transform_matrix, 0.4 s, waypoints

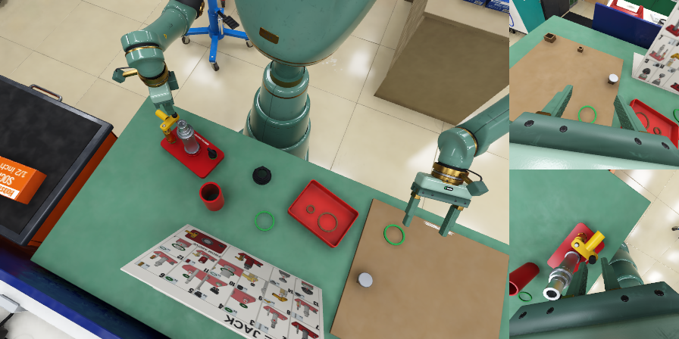R 419 -144 161, 0 0 -100, -60 -80 -1, 25. L 312 584 164, 74 27 -62, 35 -94 0, 76. Base. Camera 660 321 853, -30 -21 -93, -58 81 1
right matrix: 0.799 -0.601 0.004 0.419 -0.601 -0.799 0.003 -0.144 0.001 -0.005 -1.000 0.161; gripper: 0.025
left matrix: 0.578 0.345 0.739 0.312 0.212 -0.938 0.273 0.584 0.788 -0.001 -0.616 0.164; gripper: 0.076
base: 0.000 0.000 0.000

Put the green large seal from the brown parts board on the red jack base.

right matrix: 0.799 -0.602 0.001 0.406 -0.602 -0.799 0.000 -0.192 0.001 -0.001 -1.000 0.191; gripper: 0.087
left matrix: 0.578 0.346 0.739 0.312 0.211 -0.938 0.273 0.584 0.788 -0.002 -0.616 0.164
